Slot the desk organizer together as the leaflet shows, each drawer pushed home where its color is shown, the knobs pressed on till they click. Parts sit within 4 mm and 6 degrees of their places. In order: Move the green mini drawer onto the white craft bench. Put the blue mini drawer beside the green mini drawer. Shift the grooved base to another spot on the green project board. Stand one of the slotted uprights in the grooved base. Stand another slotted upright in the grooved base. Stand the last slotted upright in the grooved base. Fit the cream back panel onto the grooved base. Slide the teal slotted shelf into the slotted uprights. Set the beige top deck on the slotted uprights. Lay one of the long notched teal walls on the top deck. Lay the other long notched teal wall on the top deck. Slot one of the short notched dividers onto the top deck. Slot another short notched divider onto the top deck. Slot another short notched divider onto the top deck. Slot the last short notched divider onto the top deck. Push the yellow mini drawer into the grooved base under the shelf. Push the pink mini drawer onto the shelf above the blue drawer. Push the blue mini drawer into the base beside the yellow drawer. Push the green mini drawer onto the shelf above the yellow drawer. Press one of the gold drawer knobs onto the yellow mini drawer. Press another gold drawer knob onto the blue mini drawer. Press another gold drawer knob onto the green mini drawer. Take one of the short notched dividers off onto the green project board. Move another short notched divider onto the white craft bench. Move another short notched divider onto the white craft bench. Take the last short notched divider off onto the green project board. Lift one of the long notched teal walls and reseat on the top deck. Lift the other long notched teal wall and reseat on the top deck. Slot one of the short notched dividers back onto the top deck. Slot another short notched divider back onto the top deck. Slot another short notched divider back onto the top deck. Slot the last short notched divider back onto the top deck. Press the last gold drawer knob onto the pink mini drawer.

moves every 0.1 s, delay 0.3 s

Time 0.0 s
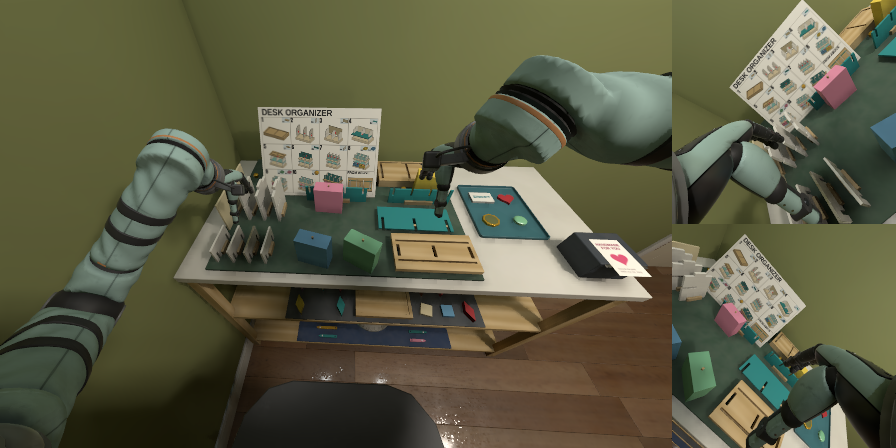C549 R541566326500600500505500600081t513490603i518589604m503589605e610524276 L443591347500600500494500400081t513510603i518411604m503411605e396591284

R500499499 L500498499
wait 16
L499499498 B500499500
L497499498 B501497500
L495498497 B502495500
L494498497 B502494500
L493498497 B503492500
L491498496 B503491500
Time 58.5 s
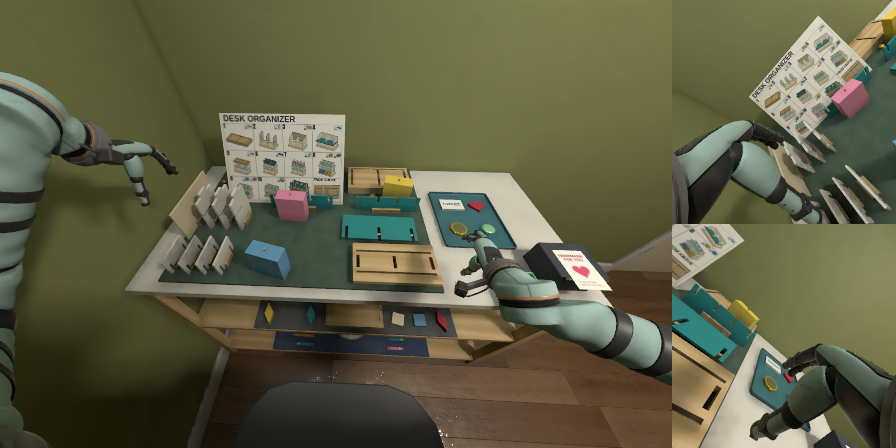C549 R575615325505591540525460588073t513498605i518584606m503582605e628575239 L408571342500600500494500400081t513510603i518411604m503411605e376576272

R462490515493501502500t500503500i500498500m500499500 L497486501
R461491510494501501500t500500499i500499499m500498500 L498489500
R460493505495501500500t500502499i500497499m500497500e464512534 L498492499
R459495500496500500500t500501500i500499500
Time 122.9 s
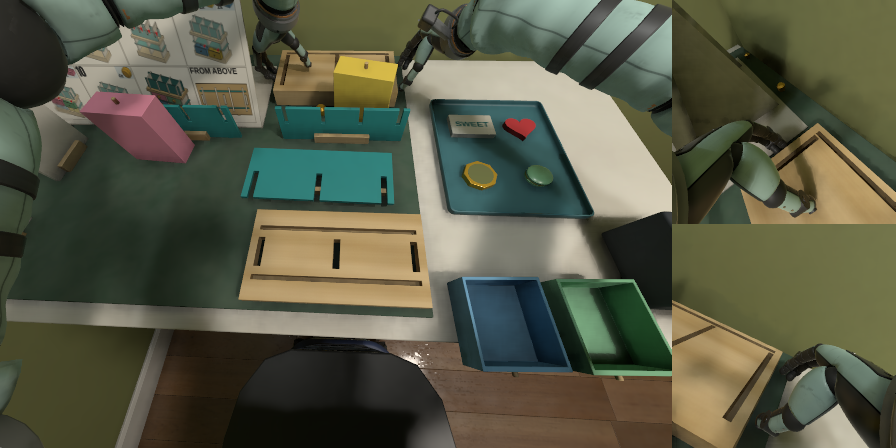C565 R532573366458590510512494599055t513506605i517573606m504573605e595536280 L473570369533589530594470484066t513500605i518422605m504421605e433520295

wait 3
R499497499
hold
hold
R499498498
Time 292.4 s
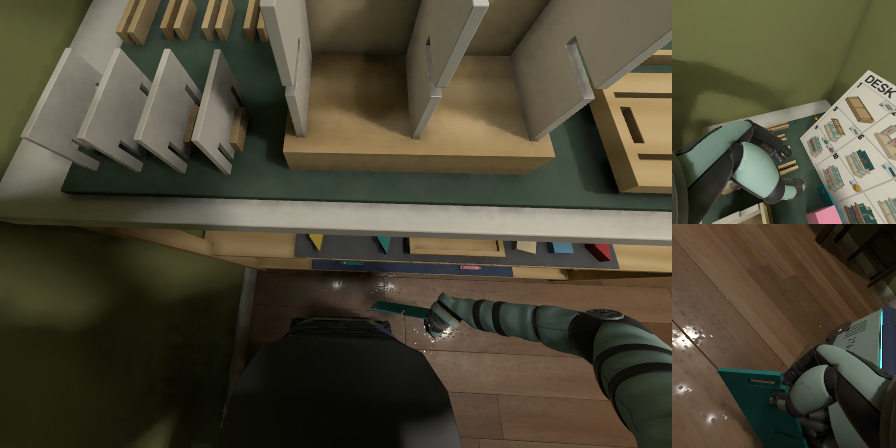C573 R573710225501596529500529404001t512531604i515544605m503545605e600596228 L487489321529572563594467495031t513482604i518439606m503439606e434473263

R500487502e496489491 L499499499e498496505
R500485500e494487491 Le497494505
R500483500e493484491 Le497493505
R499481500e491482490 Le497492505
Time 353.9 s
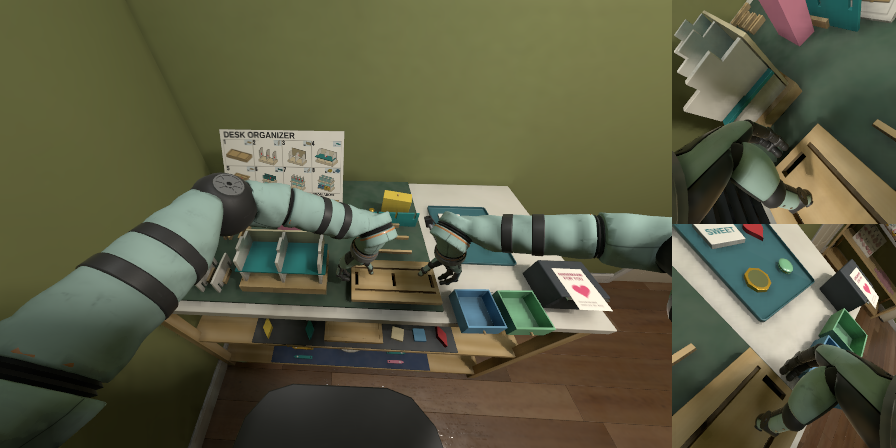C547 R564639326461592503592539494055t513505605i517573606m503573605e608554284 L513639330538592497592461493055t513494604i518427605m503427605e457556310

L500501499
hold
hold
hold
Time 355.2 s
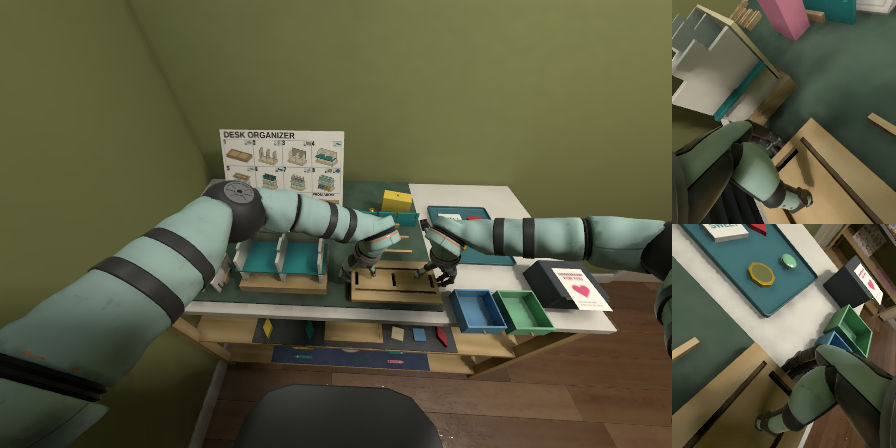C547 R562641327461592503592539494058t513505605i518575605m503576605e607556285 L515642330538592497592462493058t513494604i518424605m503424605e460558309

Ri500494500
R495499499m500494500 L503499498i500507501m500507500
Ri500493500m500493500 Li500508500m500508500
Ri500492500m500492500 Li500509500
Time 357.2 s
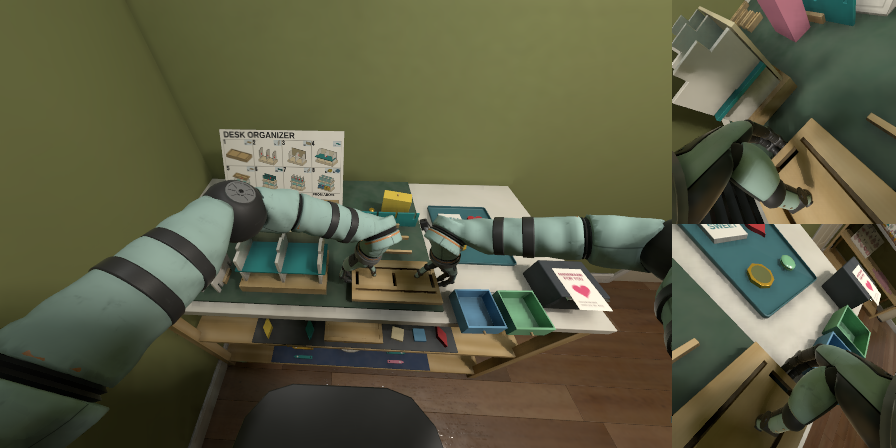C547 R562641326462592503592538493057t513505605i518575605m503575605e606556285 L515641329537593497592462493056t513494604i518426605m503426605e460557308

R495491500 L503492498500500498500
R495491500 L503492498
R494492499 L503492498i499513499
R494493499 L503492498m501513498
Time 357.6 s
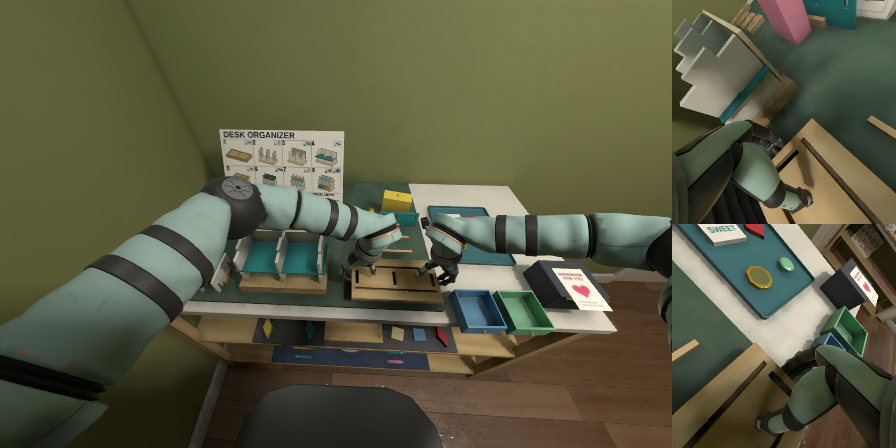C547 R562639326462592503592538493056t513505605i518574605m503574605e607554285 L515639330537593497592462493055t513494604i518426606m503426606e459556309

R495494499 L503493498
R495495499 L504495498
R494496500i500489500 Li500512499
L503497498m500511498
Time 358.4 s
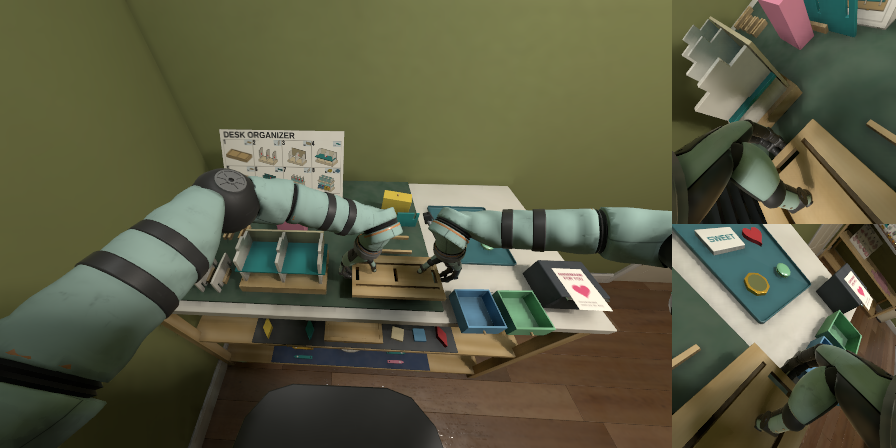C547 R563635326462592503592538493055t513505605i518572605m504572605e608552285 L515636330538593497592462494054t513494604i518428605m504428605e458553309

R495495499 L503496498
R495492499m500490498 L503492498
R495489500 L503488498501500499500i499510500m500509499
R495486500i500490499 L503485498
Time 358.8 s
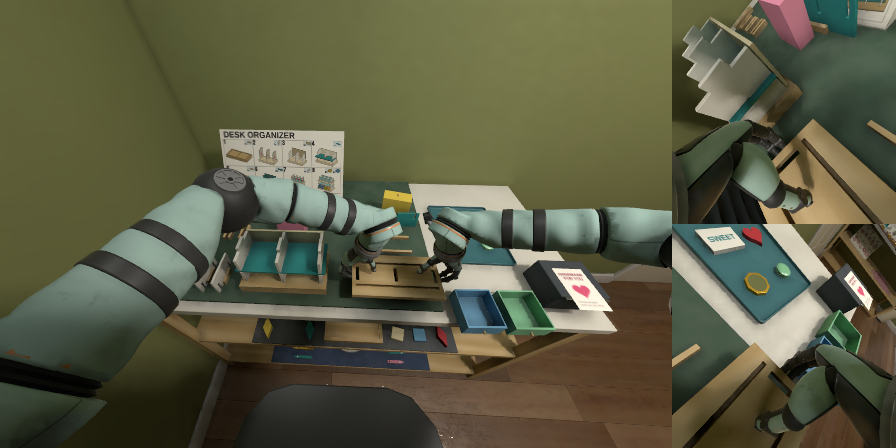C547 R563635326462592503592538494055t513505605i518573606m504573605e608552284 L515636330538592497592462494053t513494604i518428605m504428605e458553309

R495482500501499501500 L502482498
R495479500 L502479498
R495477500m500491499 L502477498501500498500i500509500m500509499
R494475499501500500500m500492499 L501476499
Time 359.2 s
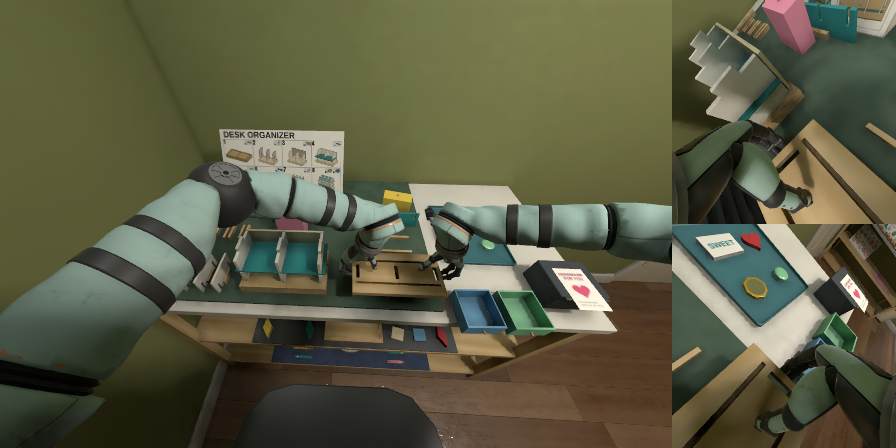C547 R563631326462592503592538493054t513505605i518572606m503572605e608549284 L515632330538593498592462493054t513494604i518428606m504428605e458550310

R493474499i499492500 L501475499i500509499
R492475501501499501500 L499476500m500508499
R490476501m500493500 L497476500
R488477501 L495477500501500499500
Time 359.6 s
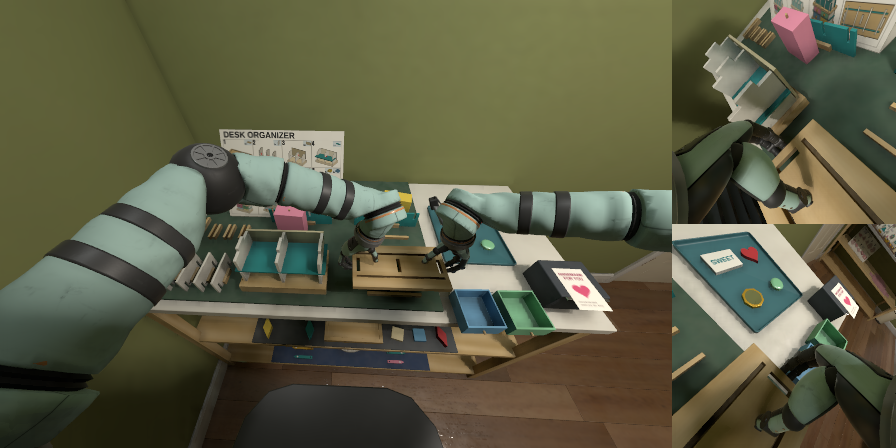C547 R563622327462593504592538494054t513505605i518572605m503572605e609544283 L515623330539592499592461493054t513494604i518427606m503428605e455544310

R486478501i500492500 L493478500
R484481501 L490480500i500508500
R482483501 L487482500m500507499
R480484502 L484485501
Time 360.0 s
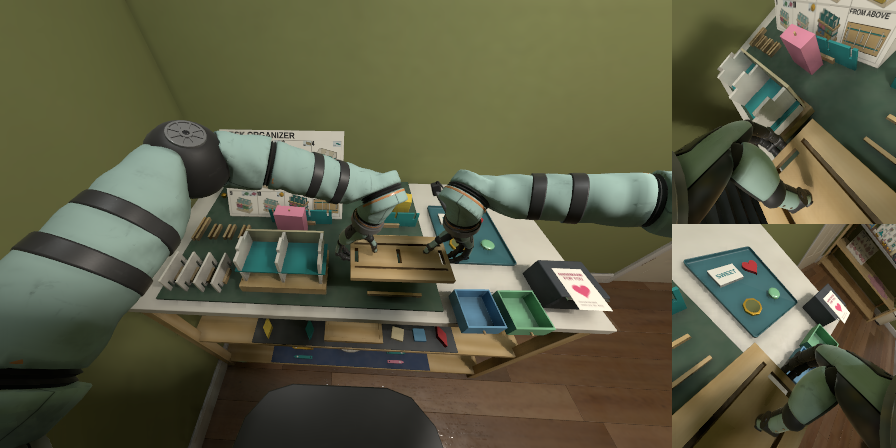C547 R560612328462592505592538495055t513505605i517573605m503573605e609539282 L512613330539592500592461493054t513494604i518428605m503428605e452537310

R479486502 L481487501
R478488502m500493499 L478488501i500507500
R478490501i500493500 L477490501
R477492501i500495500m500495499 L477493501i499505500m501505499
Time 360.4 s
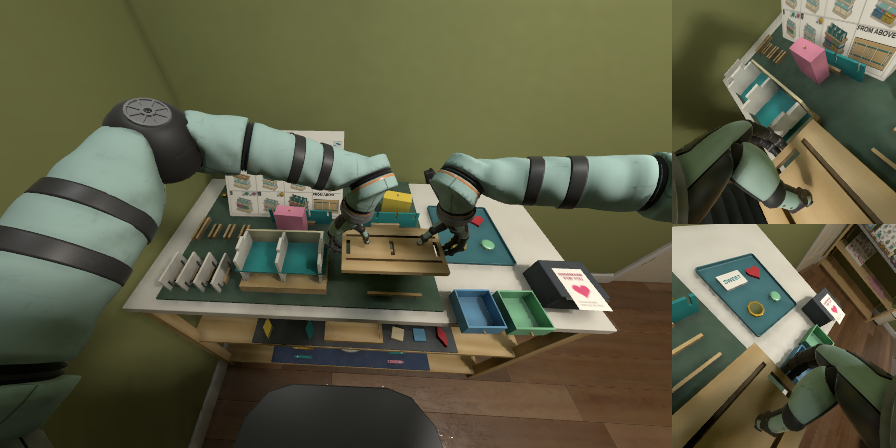C547 R555605329462592504592538495055t513505605i518572605m503572605e606535285 L506606331539592500592461493054t513494604i518428605m503428605e446531310

R477494501 L476494501m501503500
R477495501i500497500m500498500 L475495501i500503500
R477496501i500498500 L474496501i500502500m500501500
R478497501i500502500m500503501 L474498501i500497500m500498500
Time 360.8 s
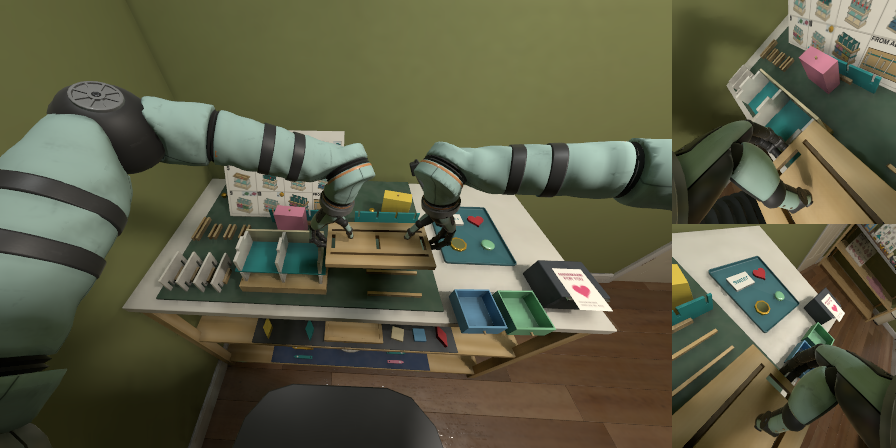C547 R546602330462592504592538495052t513505605i518570606m503570605e600534289 L497603333539592500592461493051t513494604i518430605m503430605e436527310

R477498501i500505500m500505501 L475499502i500495500m499495500
R475499502i500505500m500505500 L478499502i500495500
R474499502 L480499501
R473498501i500502500 L480498501
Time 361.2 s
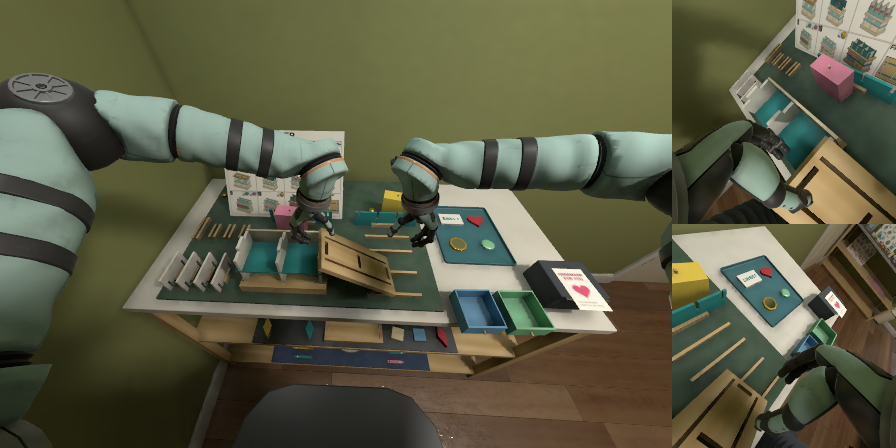C547 R537601331462592504592539495050t513505605i518568606m503568605e593534294 L486602334540592500592460493050t513494604i517432605m504432605e427526308

R473498501 L480498501
R474498501 L480499501
R474499501 L480499501
R474499501 L481498501
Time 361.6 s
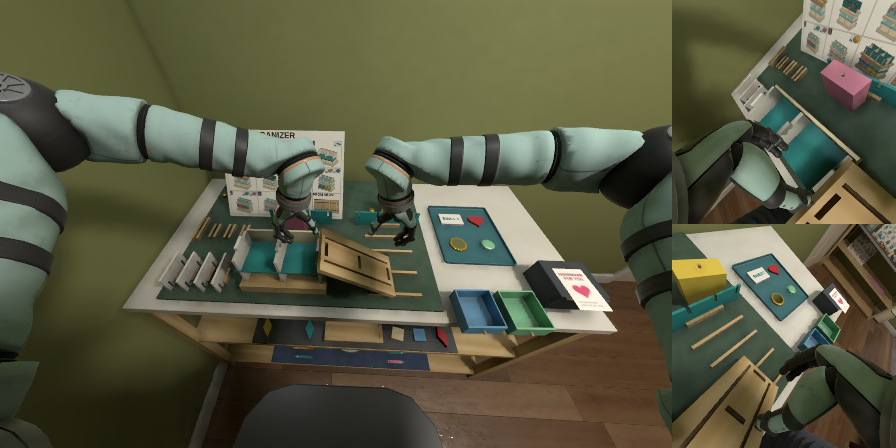C547 R525601332462592504592539495055t513505605i518572606m503573605e584535299 L477602335540592500592460493054t513494604i517427605m503427605e419525306

R474498501 L481498501
R474498501 L480499501
R474499501 L480499501
R474500501 L481499501
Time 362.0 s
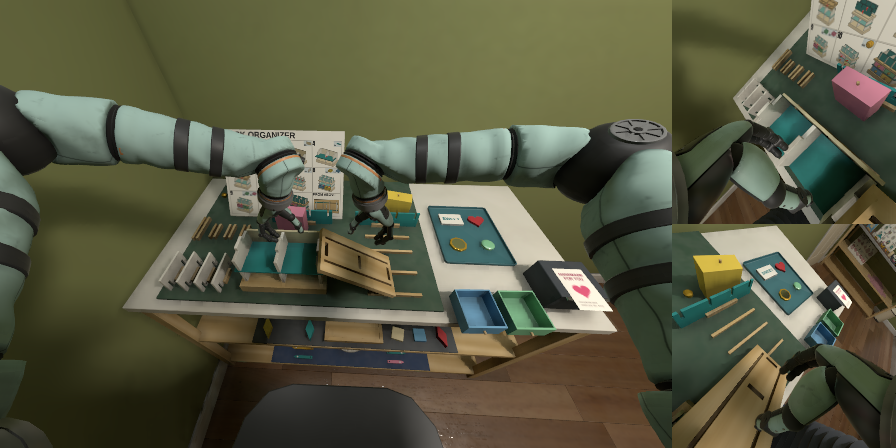C547 R514601334462592504592538495055t513505605i518573606m503573605e574536303 L468602336540592500591460493054t513494604i517427605m503427605e412524303

R475500502 L482500501
R475500502 L481501501
R475500501 L481500501500500501500
R475501501 L482500501
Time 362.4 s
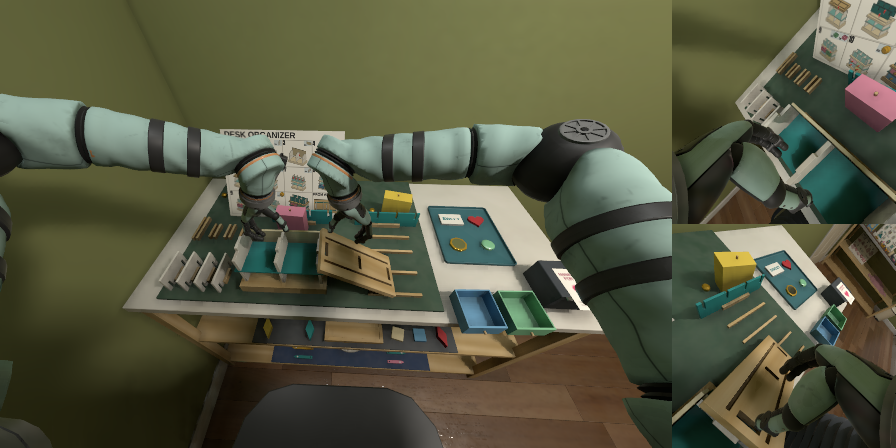C547 R502601335462592504592538495055t513505605i518573606m503573605e562537305 L459602337540592500591460493054t513494604i517427605m503427605e406524300

R476502501 L483501501
R478503501 L485503500
R482504500 L488504500
R486504500 L492504500
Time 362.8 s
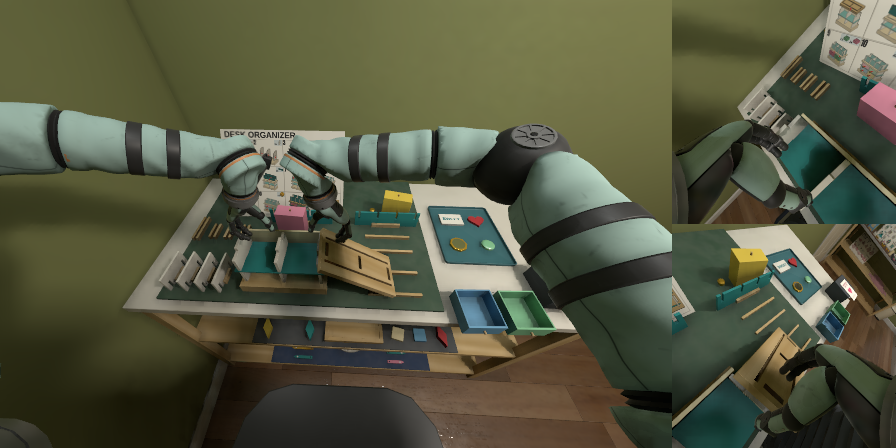C547 R492602336462592504592538495055t513505605i518573606m503573605e551538305 L452602338539592500592461493054t513494604i517427605m503427605e401524297

R489504500 L495503500
R492503500 L499503500
R495503500 L502503499
R497502499
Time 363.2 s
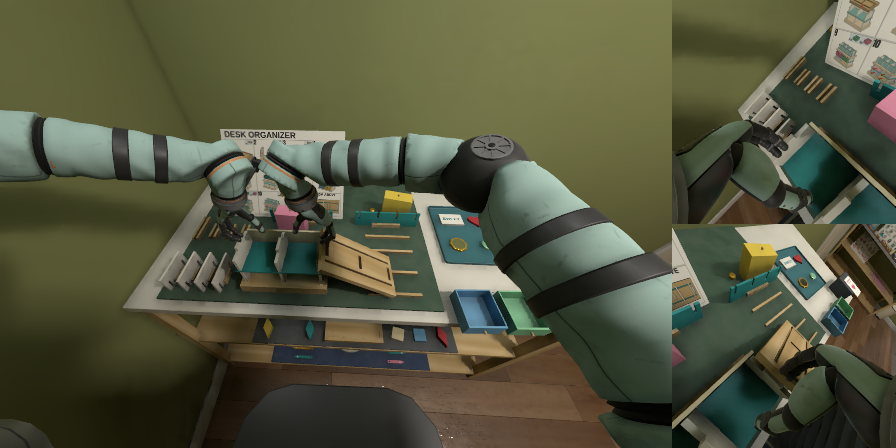C547 R482604337462592504592538495055t513505605i518573606m503573605e541540304 L445605339539592499592461493054t513494604i517427605m503427605e397525296

L502499499
hold
hold
R501496498t500501500i500499500m500499500 L501497499t500499500
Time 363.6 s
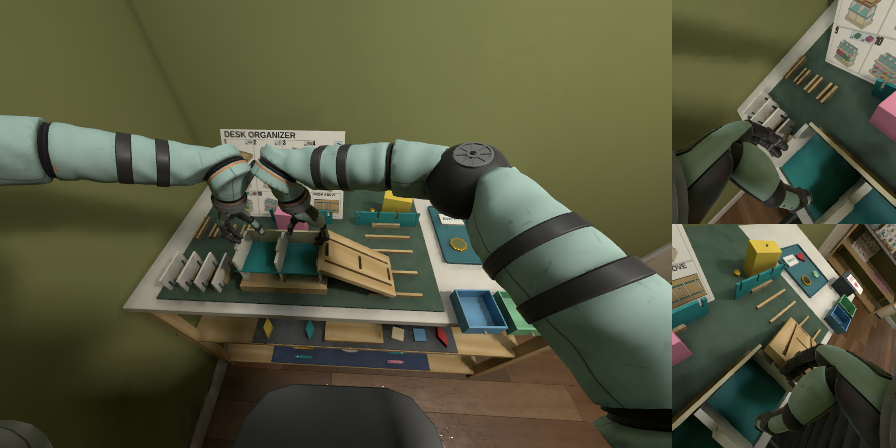C547 R479606338462592504592539495055t513505605i518573606m503573605e538542303 L444607339539592500592461493054t513494604i517427605m503427605e397526296

R501493498t500503500 L499496499t500498500i500502500m500502500
R503489498t500501500m500498500 L497494499t500495500m500501500
R506486499500498500500t500502500m500499500 L495492498t500498500m500502500
R511481500500496500500t500508500i500495500m500496500 L493489498t500497500i500502500
R516477500500494500500t500504500i500496500 L493486499t500492500i500506500m500503500
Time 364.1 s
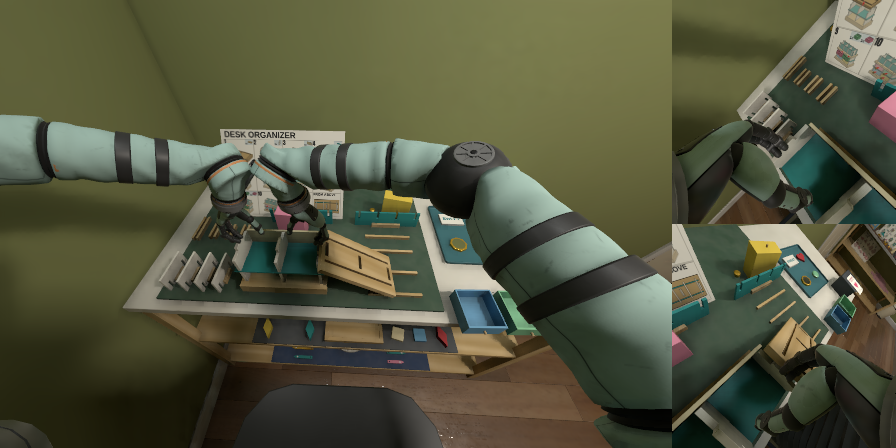C547 R479605338461592504592539495054t513506605i518572606m503573605e538541303 L444606340539592499592461493053t513494604i517428605m503428605e397526296

R523477501501491499500t500501500i500499500m500499500 L495485499t500499500i500501500m500500501
R530479501502489498500t500507499i500495499m500496499 L497486499t500493500i500504500m500503500
R535484501502487496500t500499500i500499500m500499500 L499488499t500502500i500499500m500502500
R538489502503486495500 L501490499
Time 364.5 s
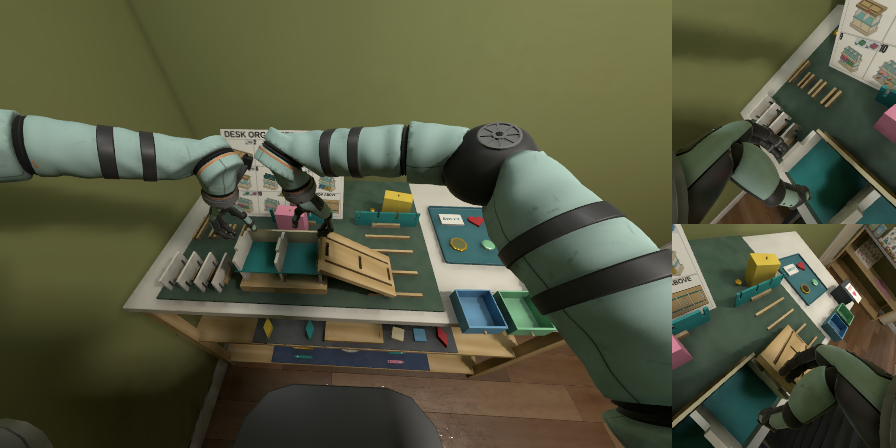C547 R482599338461592503592539500047t513510605i518570606m503570605e543535304 L441603340539592500592461493048t513491604i517430605m503429605e395524293

R538493504504486495500 L502493499
R538496505505486494500 L502495499t500502500
R539497505505486494500 L502495499
R539498505505486494500e531495494 L502494499
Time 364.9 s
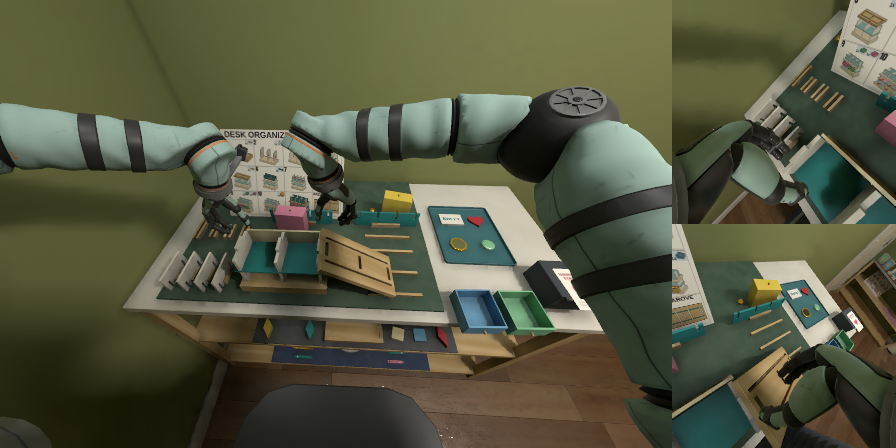C547 R497591339466594499592534520043t513512605i518567605m503568605e556527303 L440598340539592500592461493043t513487605i517432605m503432605e394521291

R539498505505486493500 L502494499
R538498505506486494500 L502495499
R539499504505486494500 L502496499
R540499504505486494500 L501496499
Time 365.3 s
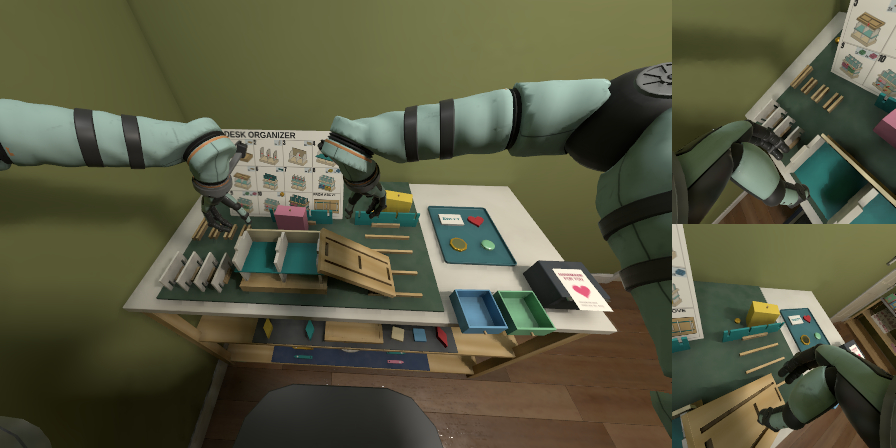C547 R515591341474597500588523542045t513510605i518568606m503568605e570523300 L440596340539592500592461493044t513489605i517432605m503432605e394521291

R541500504505486494500 L501496499
R542502503505485494500 L502496499
R544503503505486494500
R545504503504486495500 L503497498
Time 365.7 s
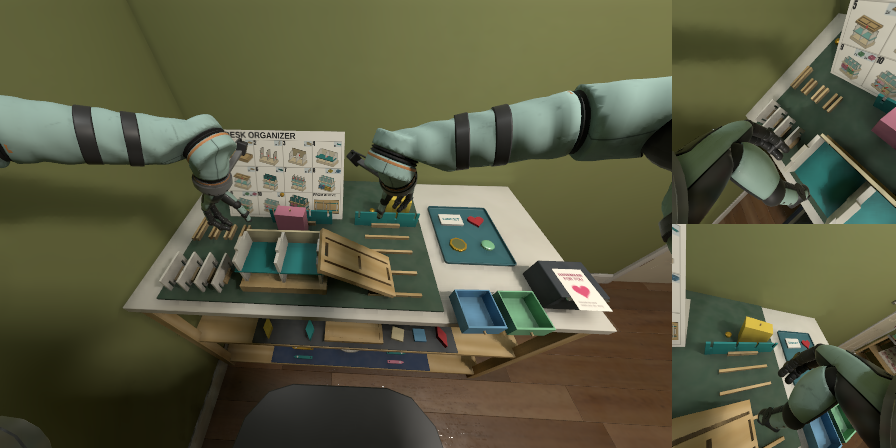C547 R532591344483598503578512562045t513510605i518568606m503568605e584520295 L441595340539592500592461493044t513489605i517432605m503432605e394520291

R545505503504486495500
R544505503504486495500 L502498499
R544504502504486495500 L502498499
R546504502504486495500 L503498499
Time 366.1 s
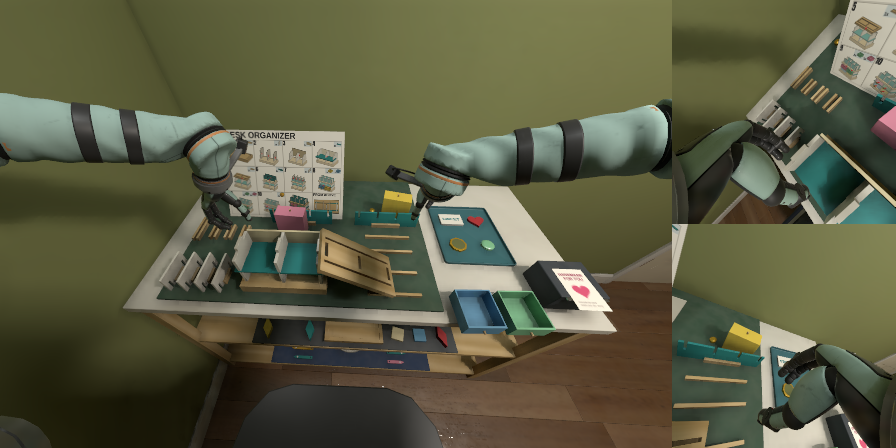C547 R551593345490599507562501578045t513510605i518568606m503568605e599521286 L441594340539592500592461493044t513489605i517432605m503432605e394520291

R545504503505486495500 L503498498
R541504503505487495500 L502497498
R535504502503489496500 L501498499
R529503501503491497500
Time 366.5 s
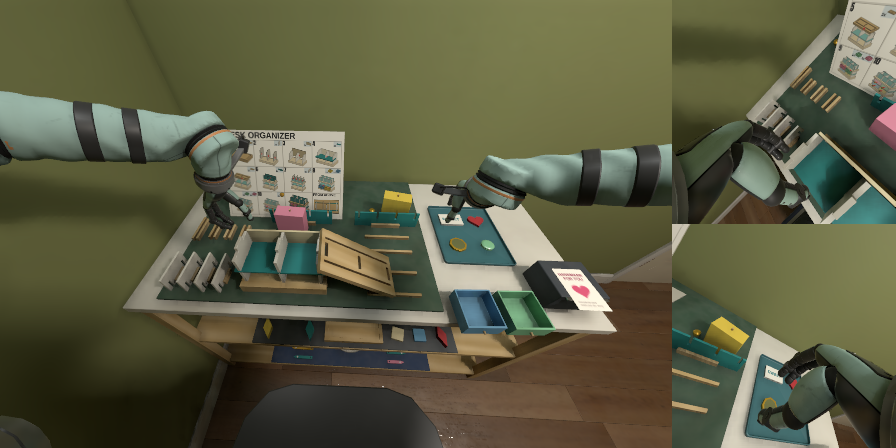C547 R571595347496599511543492590045t513510605i518568606m503568605e613524273 L442594340539592500592461493044t513489605i517432605m503432605e395520292

R521501501502494498500 L500499499
R512499500501496498500 L500498499
R505498499
R501498499
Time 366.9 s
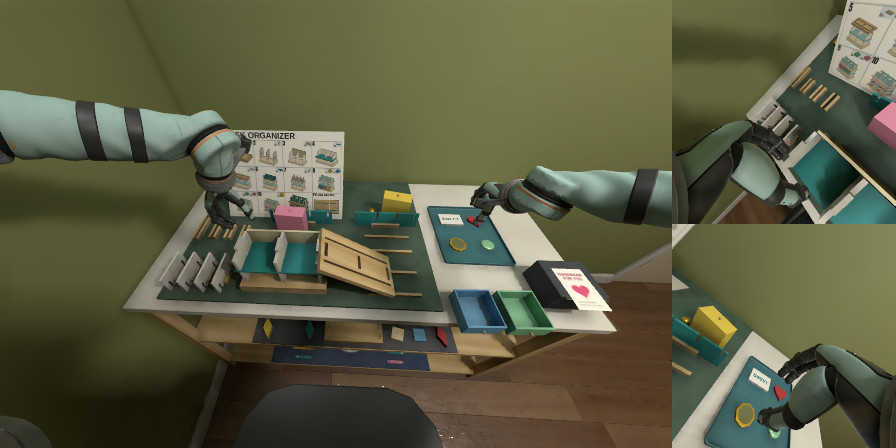C547 R587598348500599516526484595045t513510605i518568606m503568605e620527263 L443593340539592500592461493044t513489605i517432605m503432605e395520292

hold
hold
hold
hold
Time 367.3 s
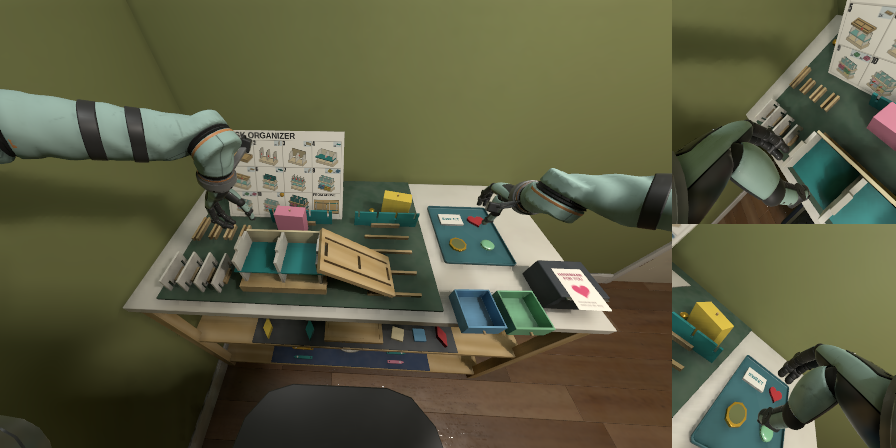C547 R591598348501599517522483596045t513510605i518568606m503568605e621527261 L443593340539592500592461493044t513489605i517432605m503432605e395519292

L500499499
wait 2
B499500500
B491503500
L500498498 B477508500
B464513500
B456516501
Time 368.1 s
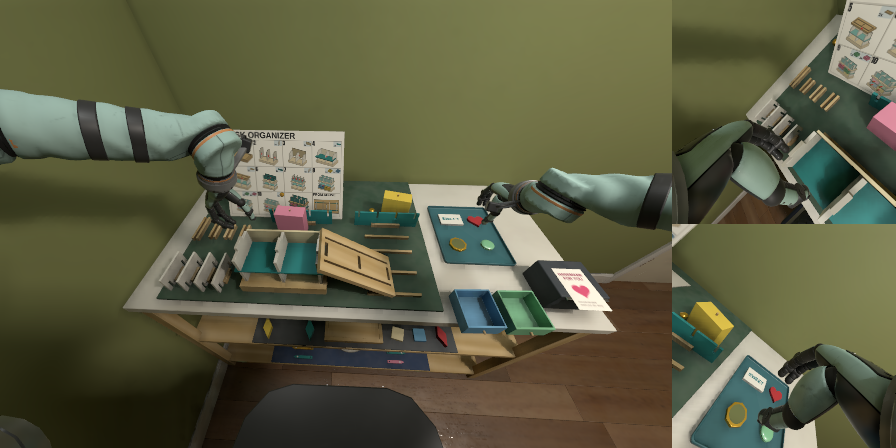C547 R591598348501599517523483596045t513510605i518568606m503568605e621527260 L443594340539592499592461493044t513489605i517432605m503432605e395519292

B453517501
B458515500
B470511500
B485505500
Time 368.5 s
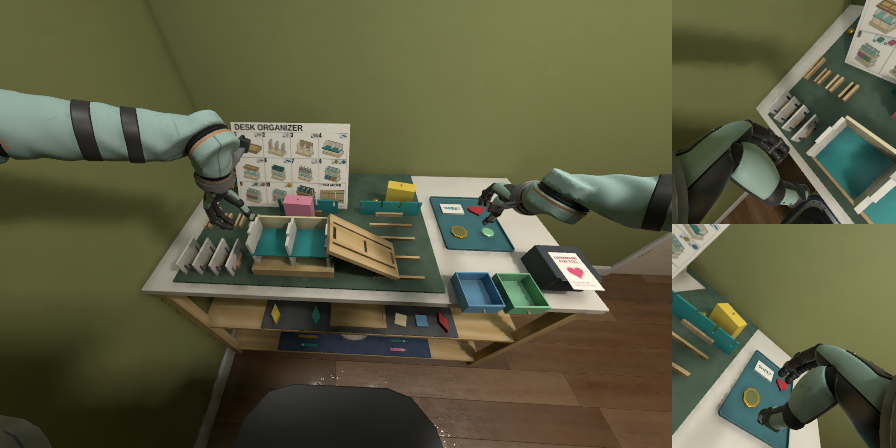C547 R590597347501598517523483596045t513510605i518568606m503568605e622527262 L443593339539592500592461493044t513489605i517432605m503432605e395519294

hold
hold
hold
R499496495501500500500
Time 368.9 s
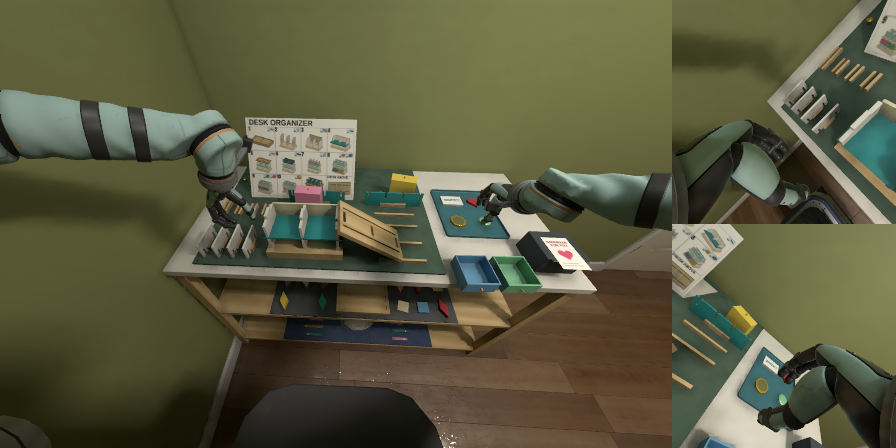C547 R591597350501598518523483596045t513510605i518568606m503568605e622528264 L444593341539592500592461493044t513489605i517432605m503432605e397520296

hold
hold
R499499500
hold
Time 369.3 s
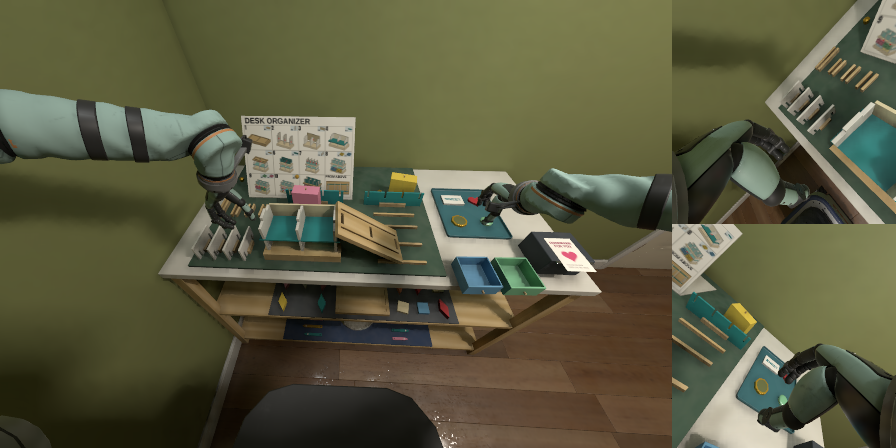C547 R591598348501599517523483596045t513510605i518568606m503568605e621527260 L443593339539592499592461493044t513489605i517432605m503432605e395519291

hold
hold
L501498497
L505500497500502498500
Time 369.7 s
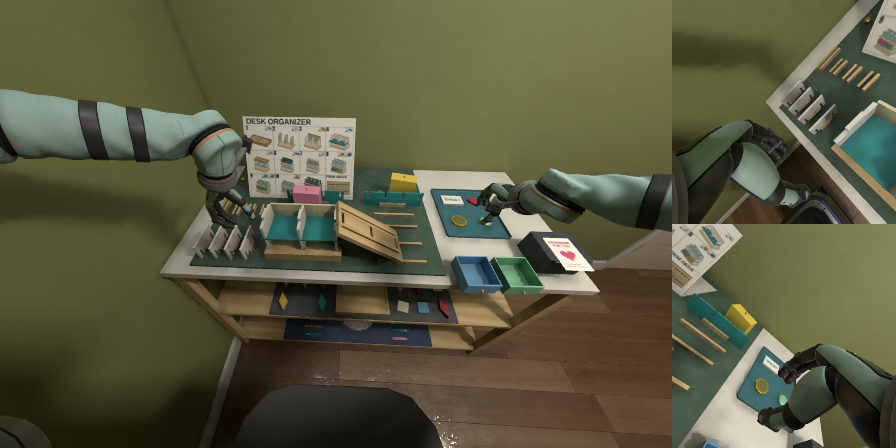C547 R591598348501598517523483596045t513510605i518568606m503568605e621527261 L443593340539592499592461493044t513489605i517432605m503432605e395520292

L512504498499505495500
L521508498499507492500e504506506
L530511498499510488500e507506508
L538512496499512485500e508509510
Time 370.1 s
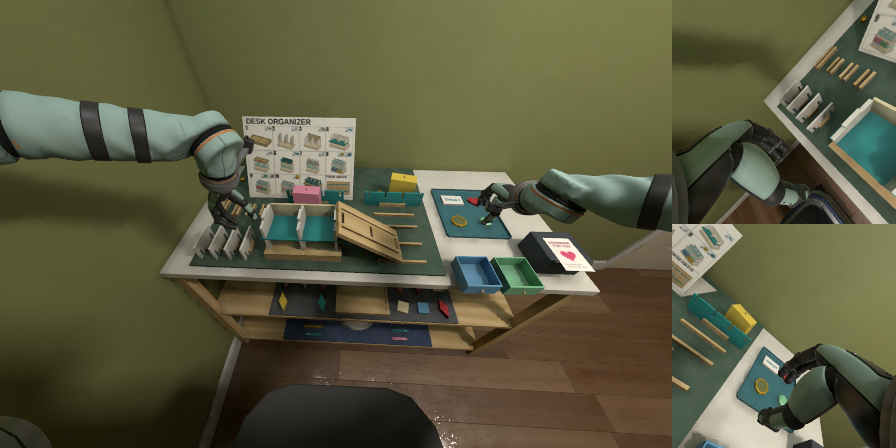C547 R591598348501598517523483596045t513510605i518568606m503568605e621527261 L445594340541591498591459491044t513489605i517432605m503432605e396520293

L546512492499513481500e508513511
L554511489499513477500e509516512
L561509487499513474500e510519513
L566505485499512470500e511521513
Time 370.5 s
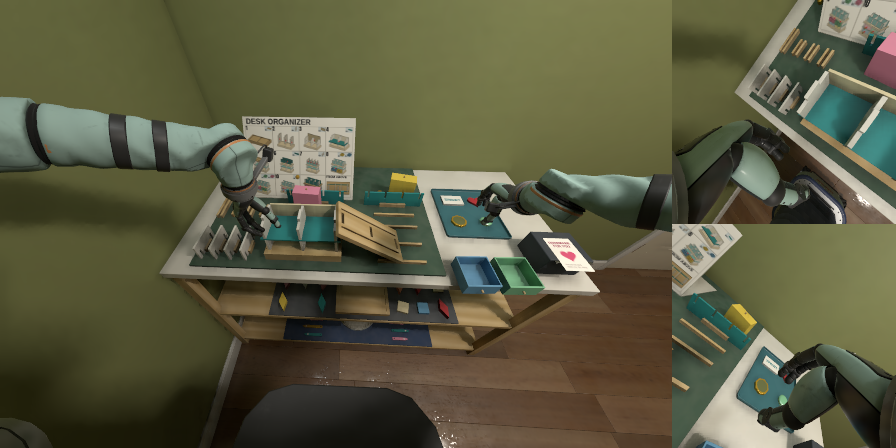C547 R591598348501598517523483596045t513510605i518568606m503568605e621528261 L461599338556582488579443479045t513489605i517432605m503432605e398523296

L569499483500510467500e512524513
L571492482500507464500e513528513
L570485483500503461500e513532512
L566478487500498460500e514535511
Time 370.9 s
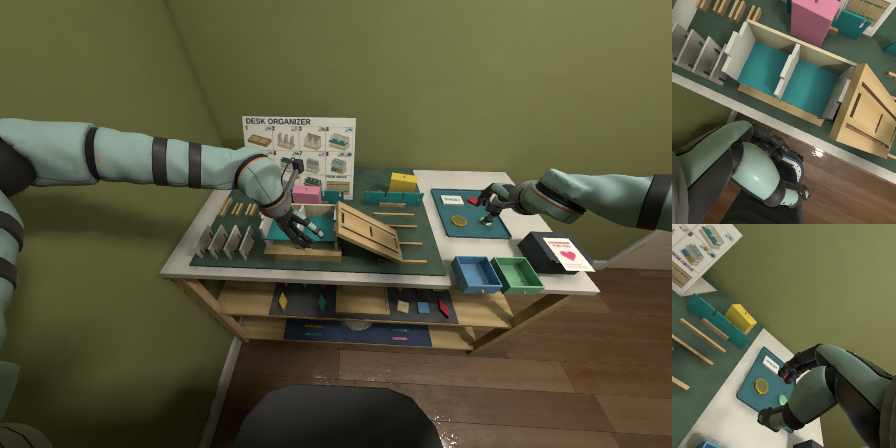C547 R591598348501598517523483596045t513510605i518568606m503568605e621528261 L489603331580554473545417468045t513489605i517432605m503432605e403530302

L559472492500492460500e515537509
L550470499500486461500e515541507
L539470507499480463500
L527474514498474467500e516545502
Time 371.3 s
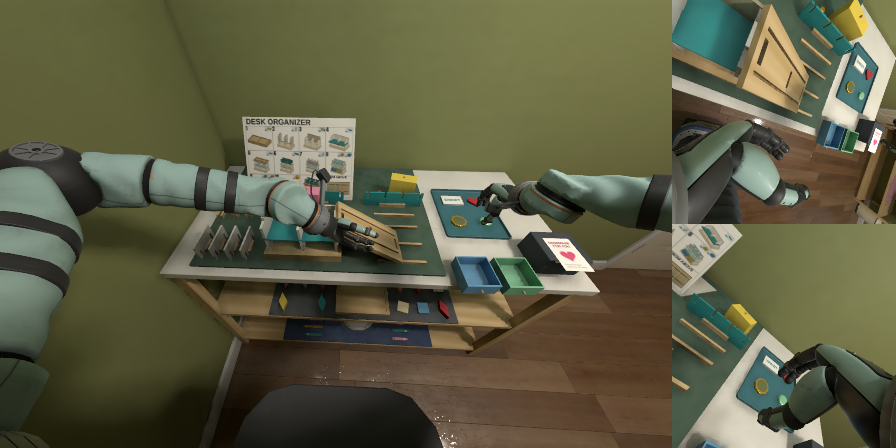C547 R591598348501598517523483596045t513510605i518568606m503568605e621527261 L520594325596503471493405469045t513489605i517432605m503432605e410542307

L515480519496469472500e518543499
L503490523494466478500e518544496
L493502523492464485500e519545493
L486513520490463491500e520544490
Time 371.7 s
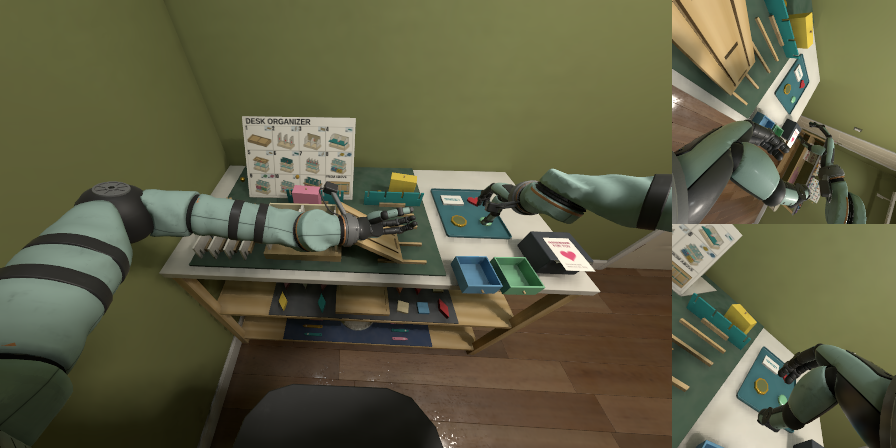C547 R591598348501598517523483596045t513510605i518568606m503568605e621527260 L536581330589454502458417462045t513489605i517432605m503432605e418558309

L481521515489463498500
L477528508487465504500
L476532500486469509500
L476533493485472513500e520533483
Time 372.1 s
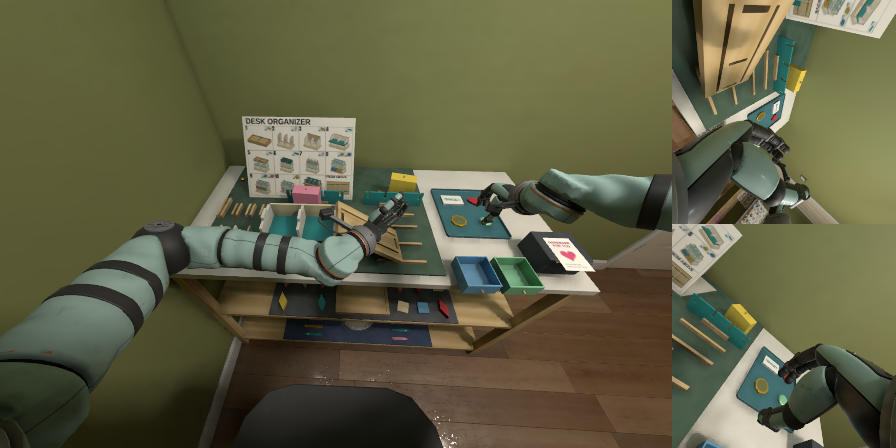C547 R590598348501598517523483596045t513510605i518568606m503568605e621528261 L532583342565443550467419451045t513489605i517432605m503432605e425576307

L477532488485476516500e520529483
L480528483485481518500e519527482
L483524481486486519500e518525482
L485520480487490519500e517521482
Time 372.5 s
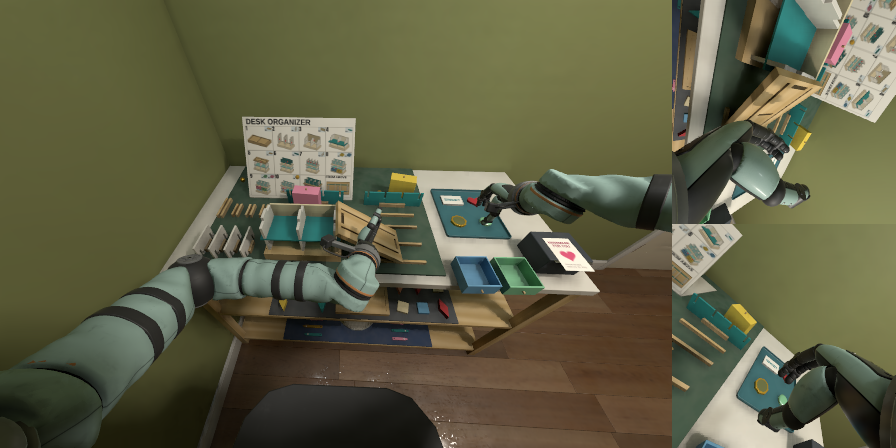C547 R590598348501598517523483596045t513510605i518568606m503568605e621527261 L521598343543466584501408462045t513489605i517432605m503432605e433592300

L488516481488492518500e515518483
L491511482489495516500e514515485
L493509484490498514500e512512487
L494506487492499512500e510510488
